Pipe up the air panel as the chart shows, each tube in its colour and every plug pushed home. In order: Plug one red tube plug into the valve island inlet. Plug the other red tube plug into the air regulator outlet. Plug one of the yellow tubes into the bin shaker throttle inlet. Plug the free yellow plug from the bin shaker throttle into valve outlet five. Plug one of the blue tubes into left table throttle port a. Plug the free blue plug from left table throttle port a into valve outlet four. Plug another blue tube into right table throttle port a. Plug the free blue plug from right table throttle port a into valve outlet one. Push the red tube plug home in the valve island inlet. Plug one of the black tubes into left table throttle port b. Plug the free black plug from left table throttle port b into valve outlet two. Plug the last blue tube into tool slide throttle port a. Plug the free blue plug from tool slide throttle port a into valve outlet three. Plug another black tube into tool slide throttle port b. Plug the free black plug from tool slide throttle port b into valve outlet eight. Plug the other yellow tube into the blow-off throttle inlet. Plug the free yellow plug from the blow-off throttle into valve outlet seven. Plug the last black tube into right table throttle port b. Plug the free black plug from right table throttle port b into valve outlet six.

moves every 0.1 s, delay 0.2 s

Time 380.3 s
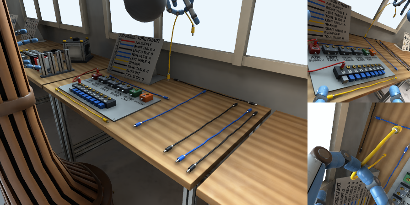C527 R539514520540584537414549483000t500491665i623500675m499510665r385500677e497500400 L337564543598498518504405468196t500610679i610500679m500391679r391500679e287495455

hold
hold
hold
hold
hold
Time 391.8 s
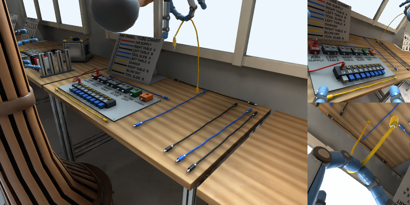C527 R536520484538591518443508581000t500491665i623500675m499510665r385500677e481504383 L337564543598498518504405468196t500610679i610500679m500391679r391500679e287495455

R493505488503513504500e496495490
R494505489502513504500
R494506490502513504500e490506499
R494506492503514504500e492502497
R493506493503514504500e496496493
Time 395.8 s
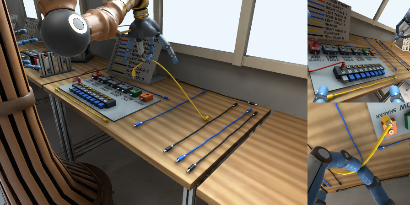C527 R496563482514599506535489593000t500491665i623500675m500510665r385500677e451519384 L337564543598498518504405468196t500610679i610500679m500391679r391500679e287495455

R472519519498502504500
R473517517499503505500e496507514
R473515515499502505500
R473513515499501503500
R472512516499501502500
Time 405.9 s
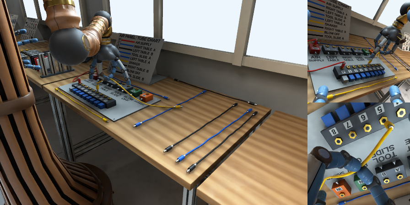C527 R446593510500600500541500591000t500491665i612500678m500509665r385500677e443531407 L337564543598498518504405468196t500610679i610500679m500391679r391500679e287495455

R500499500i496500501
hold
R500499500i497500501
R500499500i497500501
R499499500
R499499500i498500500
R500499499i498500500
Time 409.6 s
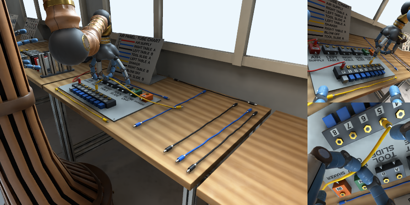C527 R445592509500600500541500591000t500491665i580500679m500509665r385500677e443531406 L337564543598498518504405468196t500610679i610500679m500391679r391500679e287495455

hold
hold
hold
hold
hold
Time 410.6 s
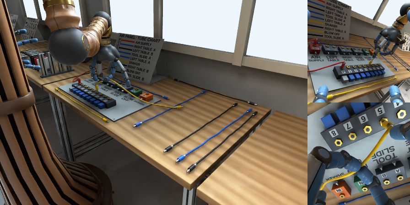C527 R445594509500600500541500591000t500491665i580500679m500509665r385500677e443531406 L337564543598498518504405468196t500610679i610500679m500391679r391500679e287495455

R500498500e503500501
hold
R501498500
hold
R500499500
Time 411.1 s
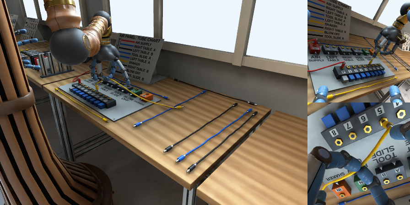C527 R445593509500600500541500591000t500491665i580500679m500509665r385500677e444531406 L337564543598498518504405468196t500610679i610500679m500391679r391500679e287495455

hold
hold
hold
hold
hold
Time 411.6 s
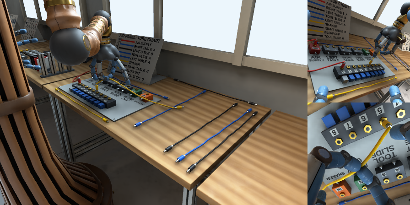C527 R445593509500600500541500591000t500491665i580500679m500509665r385500677e444531406 L337564543598498518504405468196t500610679i610500679m500391679r391500679e287495455

hold
hold
hold
hold
hold
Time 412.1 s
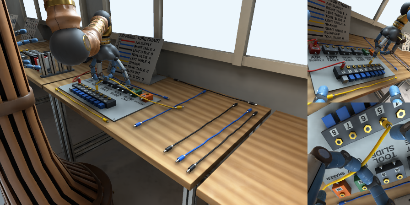C527 R445593509500600500541500591000t500491665i580500679m500509665r385500677e444531406 L337564543598498518504405468196t500610679i610500679m500391679r391500679e287495455

hold
hold
hold
hold
hold
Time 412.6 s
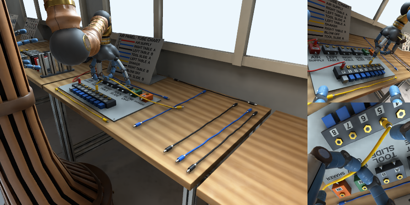C527 R445593509500600500541500591000t500491665i580500679m500509665r385500677e444531406 L337564543598498518504405468196t500610679i610500679m500391679r391500679e287495455

hold
hold
R499500500
hold
hold
R500501500
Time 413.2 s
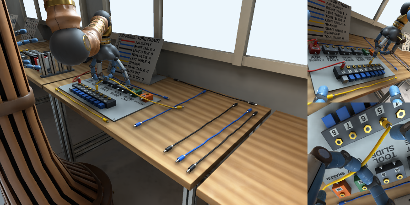C527 R445593509500600500541500591000t500491665i580500679m500509665r385500677e444531406 L337564543598498518504405468196t500610679i610500679m500391679r391500679e287495455

hold
R500501500
R500501500
R501501500
R501502500
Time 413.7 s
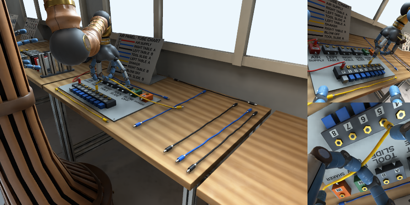C527 R445593509500600500541500591000t500491665i580500679m500509665r385500677e443531406 L337564543598498518504405468196t500610679i610500679m500391679r391500679e287495455

hold
R500502500
hold
R500501500
hold
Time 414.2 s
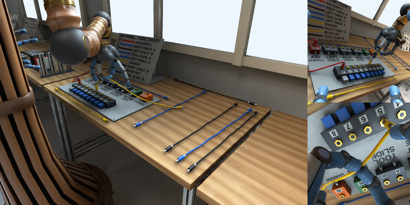C527 R445594509500600500541500591000t500491665i580500679m500509665r385500677e443531406 L337564543598498518504405468196t500610679i610500679m500391679r391500679e287495455

hold
R501500500
hold
hold
hold
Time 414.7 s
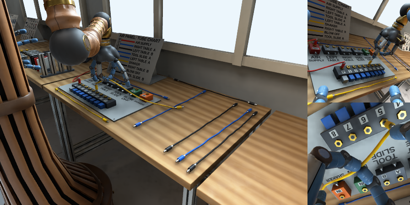C527 R445594509500600500541500591000t500491665i580500679m500509665r385500677e443531406 L337564543598498518504405468196t500610679i610500679m500391679r391500679e287495455

hold
hold
hold
hold
hold
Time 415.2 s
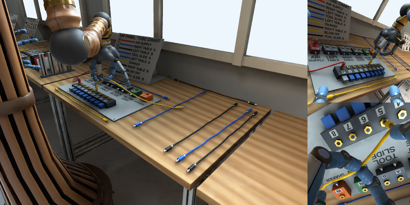C527 R445594509500600500541500591000t500491665i580500679m500509665r385500677e443531406 L337564543598498518504405468196t500610679i610500679m500391679r391500679e287495455

hold
hold
R500495500500501500500t500504497i558500485m500494496r470500482
R500491500t500506495i559500484m500490493r476500486
R501488500500502500500t500509493i541500489m500487490r489500494
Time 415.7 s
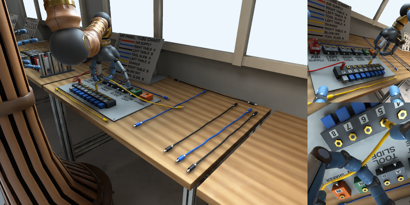C527 R445594509500600500541500591000t500491665i580500679m500509665r385500677e443531406 L337564543598498518504405468196t500610679i610500679m500391679r391500679e287495455

R503488499i503500500r508500505
R505491498500503500500i494500504r508500505
R507496497499505500500i492500505r508500505
R514501495499508500500i491500505r508500505
R521506493500509500500i492500504r508500505e501497493
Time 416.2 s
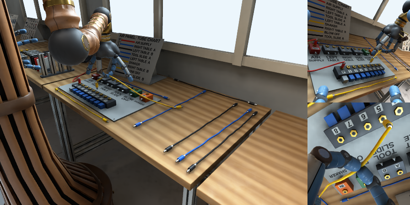C527 R446589509500600500545500590000t500491665i628500671m500509665r370500670e443531406 L337564543598498518504405468196t500610679i610500679m500391679r391500679e287495455

R525509492500510500500i492500504r509500504
R525511492500510500500r506500503
R519511493500508500500i496500502r505500502
R513511494500506500500
R509512496500504499500r502500501
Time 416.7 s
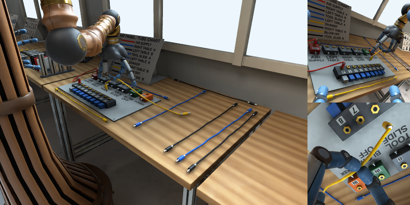C527 R456592505499600499559501581000t500491665i618500676m500509665r382500676e442530403 L337564543598498518504405468196t500610679i610500679m500391679r391500679e287495455

R506513497500503499500
R505513497500502500500
R506512497501502500500
R507512496
R507512495500501500500e503498496
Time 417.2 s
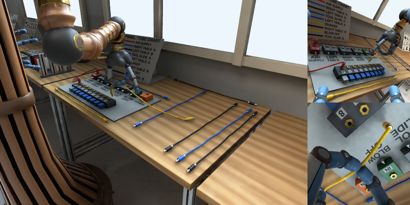C527 R461599502499600499565501576000t500491665i616500677m500509665r384500677e440530402 L337564543598498518504405468196t500610679i610500679m500391679r391500679e287495455

R507511495500501500500
R507510494
R507510493500501500500
R506511493
R506511493
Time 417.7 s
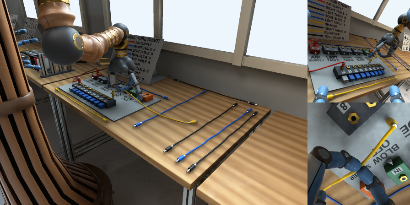C527 R465605500499600500567501574000t500491665i616500677m500509665r384500677e441529400 L337564543598498518504405468196t500610679i610500679m500391679r391500679e287495455

R507511493
R508511493
R508511493
R508511494
R507511493
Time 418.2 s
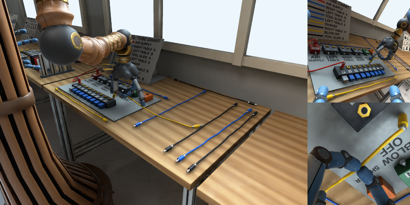C527 R469612496499600499567501574000t500491665i616500677m500509665r384500677e441528398 L337564543598498518504405468196t500610679i610500679m500391679r391500679e287495455

R506508494e503498496
R504505496
R502503498
hold
hold
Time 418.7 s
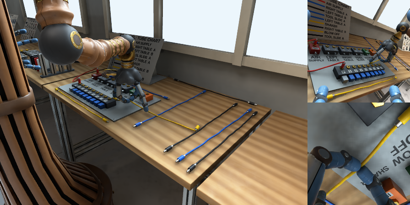C527 R472616493499600500567501574000t500491665i616500677m500509665r384500677e442527396 L337564543598498518504405468196t500610679i610500679m500391679r391500679e287495455

hold
hold
hold
Rt500506493i502500499m500490491r497500498
Rt500499496i510500495m500499495r484500492
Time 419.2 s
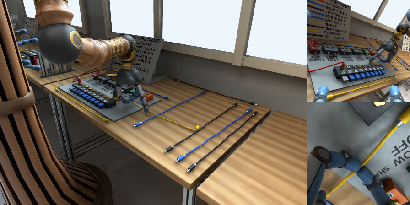C527 R472617492499600500567501574000t500491665i617500676m500509665r384500677e441527396 L337564543598498518504405468196t500610679i610500679m500391679r391500679e287495455

Rt500492498i518500490m500508498r476500485
Rt500490499i517500490m500511499r479500486
Rt500491500i516500489m500511500r485500489
Rt500495500i514500489m500506501r490500492
Rt500499500m500502501
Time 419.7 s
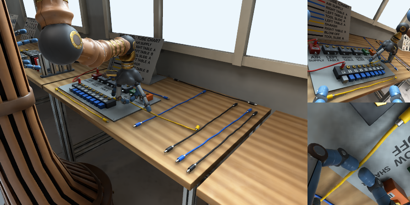C527 R472617492499600500567501574011t500484662i632500668m500514662r364500665e442527396 L337564543598498518504405468196t500610679i610500679m500391679r391500679e287495455

hold
hold
hold
hold
hold
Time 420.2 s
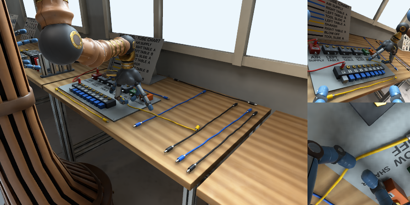C527 R472617492499600500567501574021t500480663i645500658m500520663r354500658e442527396 L337564543598498518504405468196t500610679i610500679m500391679r391500679e287495455

hold
hold
hold
hold
hold
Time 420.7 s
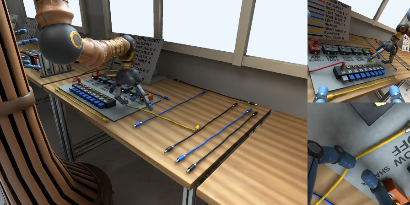C527 R472617492499600500567501574021t500480663i645500658m500520663r354500657e442527396 L337564543598498518504405468196t500610679i610500679m500391679r391500679e287495455

hold
hold
hold
hold
hold
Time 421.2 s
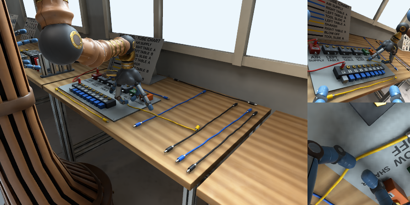C527 R472617492499600500567501574021t500480663i645500658m500520663r354500657e442527396 L337564543598498518504405468196t500610679i610500679m500391679r391500679e287495455

hold
hold
hold
hold
hold
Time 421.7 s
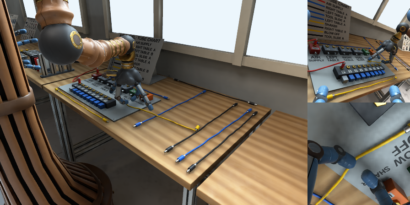C527 R472617492499600500567501574021t500480663i645500658m500520663r354500657e442527396 L337564543598498518504405468196t500610679i610500679m500391679r391500679e287495455

hold
hold
hold
hold
R496500504500502500500
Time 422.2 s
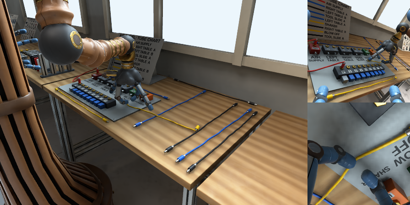C527 R472617492499600500567501574021t500480663i645500658m500520663r354500657e442527396 L337564543598498518504405468196t500610679i610500679m500391679r391500679e287495455

R493501507500503500500
R490502510500503500500
R489503511500504500500
R491503509500504500500
R494503506500503500500
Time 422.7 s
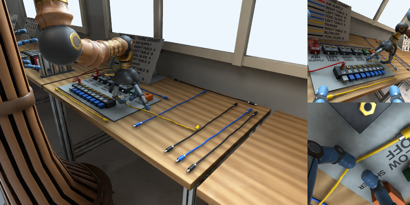C527 R469617495499600500570501571021t500480663i645500658m500520663r354500657e440528398 L337564543598498518504405468196t500610679i610500679m500391679r391500679e287495455

R497504504500502500500
R498505503500502500500
R498506502500502500500
R498506501
R499505500500501500500
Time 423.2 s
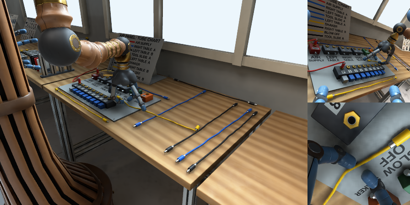C527 R466620498499600500574501567021t500480663i645500658m500520663r354500657e438530401 L337564543598498518504405468196t500610679i610500679m500391679r391500679e287495455

R500504499
hold
R500502500
hold
hold
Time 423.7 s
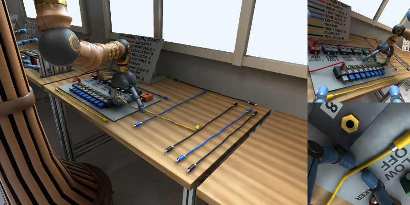C527 R466622498499600500575501566021t500480663i645500658m500520663r354500657e438530401 L337564543598498518504405468196t500610679i610500679m500391679r391500679e287495455

hold
R501500500
R502500500
R502500501
hold
R501500501
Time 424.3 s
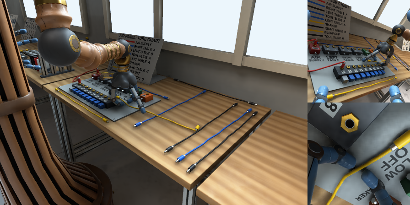C527 R466622498499600500575501566021t500480663i645500658m500520663r354500657e438530402 L337564543598498518504405468196t500610679i610500679m500391679r391500679e287495455

Re504499499
R500500500
hold
Rt500502500m500497500
Rt500505500m500495500
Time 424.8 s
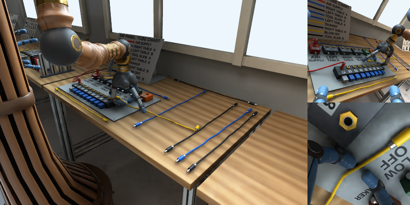C527 R467622498499600500575501566021t500480663i645500658m500520663r354500657e439530402 L337564543598498518504405468196t500610679i610500679m500391679r391500679e287495455

Rm500495500
Rt500505500m500494499
Rt500505500m500494499
Rt500505500m500495500
Rt500505500m500495500
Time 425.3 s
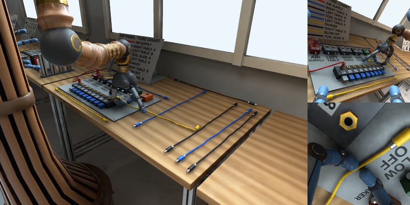C527 R467622498499600500575501566009t500486663i645500658m500514663r354500657e439530402 L337564543598498518504405468196t500610679i610500679m500391679r391500679e287495455

Rt500505500m500495500
Rt500505500m500494500
Rt500501499m500496500
Rt500503497i499500501m500495496r501500501
Rt500506495i494500505m500492494r507500506
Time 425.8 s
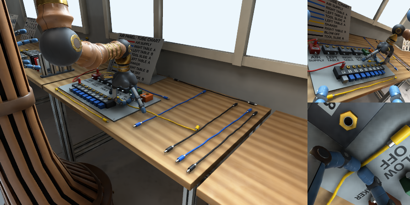C527 R467622498500600500575500566000t500490665i645500658m500510665r354500657e439530402 L337564543598498518504405468196t500610679i610500679m500391679r391500679e287495455

Ri492500506
Ri492500506r508500506
Ri492500506r508500506
Rt500506496i492500505m500491494r508500506
R500499500t500509494i492500505m500488491r508500505
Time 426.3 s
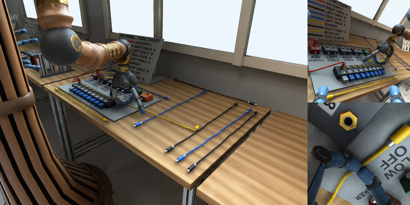C527 R467622498499600500575501566000t500491664i638500664m500510664r362500664e439530402 L337564543598498518504405468196t500610679i610500679m500391679r391500679e287495455

R501498500t500510492i492500505m500486489r508500505
R501495500i493500505r508500505
R501493500i493500504r508500505
R500491500i492500504r509500505
R499489501i492500504r507500504
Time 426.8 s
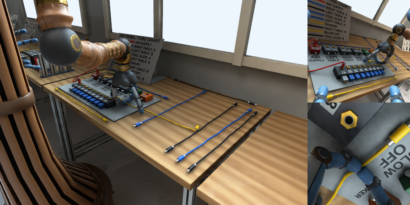C527 R467621498499600500575501566000t500492664i629500670m500509664r374500672e439530401 L337564543598498518504405468196t500610679i610500679m500391679r391500679e287495455

R499488502r506500503
R499487502i496500503r504500502
R498486503i496500502
R497486504i495500503
R496485504500499500500r501500500
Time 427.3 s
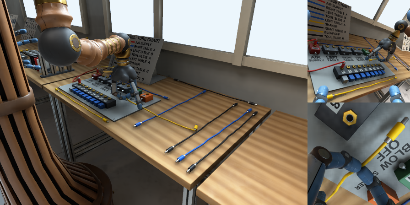C527 R466614499500600500575500566000t500492664i620500675m500509664r383500677e439529401 L337564543598498518504405468196t500610679i610500679m500391679r391500679e287495455

R496484504
R496484504500497500500
R496484504500495500500e505499501
R495483504499495500500
R495483505500496500500
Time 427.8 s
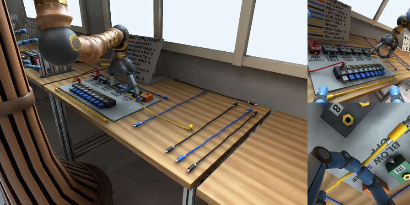C527 R464606501500600500573500569000t500492664i615500677m500509664r384500677e438530401 L337564543598498518504405468196t500610679i610500679m500391679r391500679e287495455

R496487504500496500500
R497491502
R499496501
R500499501500500501500
hold
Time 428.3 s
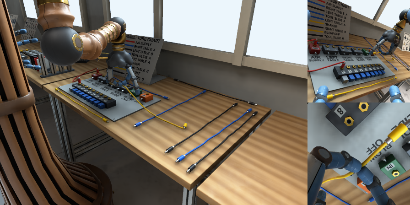C527 R462599502500600500568500573000t500492663i615500677m500509664r384500677e440529401 L337564543598498518504405468196t500610679i610500679m500391679r391500679e287495455

hold
hold
hold
hold
hold
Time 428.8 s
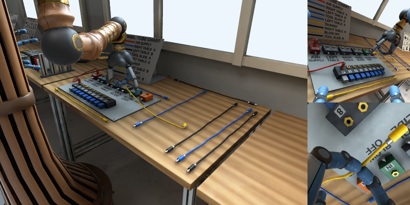C527 R462599502499600500568501573000t500492663i615500677m500509664r384500677e440530402 L337564543598498518504405468196t500610679i610500679m500391679r391500679e287495455

hold
hold
hold
hold
hold
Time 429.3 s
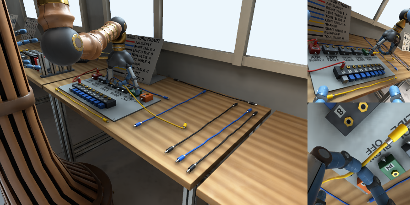C527 R462599502499600500568501573000t500492663i615500677m500509664r384500677e440530402 L337564543598498518504405468196t500610679i610500679m500391679r391500679e287495455

hold
hold
hold
hold
hold
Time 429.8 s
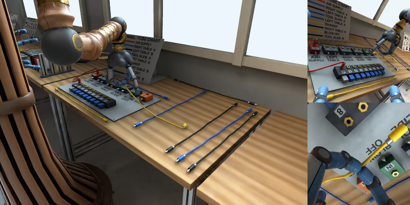C527 R462599502499600500568501573000t500492663i615500677m500509664r384500677e440530402 L337564543598498518504405468196t500610679i610500679m500391679r391500679e287495455

hold
hold
hold
Ri503500498
hold
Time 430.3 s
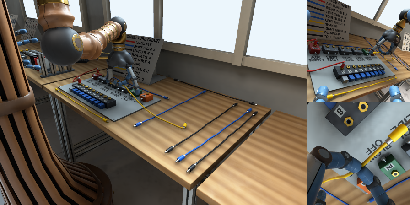C527 R462599502499600500568501573000t500492663i615500677m500509664r384500677e440530402 L337564543598498518504405468196t500610679i610500679m500391679r391500679e287495455

Ri504500498
Ri505500497
Ri505500497
Ri505500497
Ri505500497
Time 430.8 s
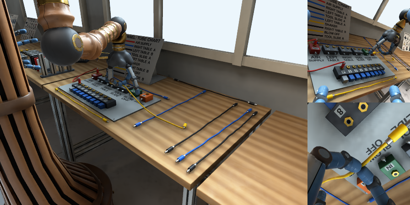C527 R462599502499600500568501573000t500492663i620500674m500509664r384500677e440530402 L337564543598498518504405468196t500610679i610500679m500391679r391500679e287495455

Ri505500497
Ri505500497
Ri505500497
Ri505500497
Ri504500497
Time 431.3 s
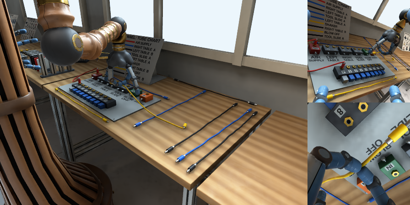C527 R462599502499600500568501573000t500492663i627500670m500509664r384500677e440530402 L337564543598498518504405468196t500610679i610500679m500391679r391500679e287495455

Ri504500497
Ri501500499
Ri501500499
Ri501500499
hold
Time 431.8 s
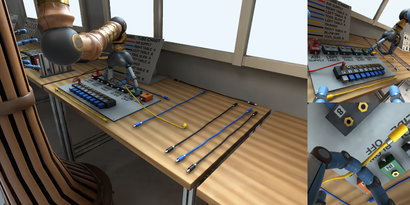C527 R462599502499600500568501573000t500492663i632500667m500509664r384500677e440530402 L337564543598498518504405468196t500610679i610500679m500391679r391500679e287495455

Ri502500499
Ri502500499
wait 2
R503504497500499500500i501500499
R506509493
R509514490
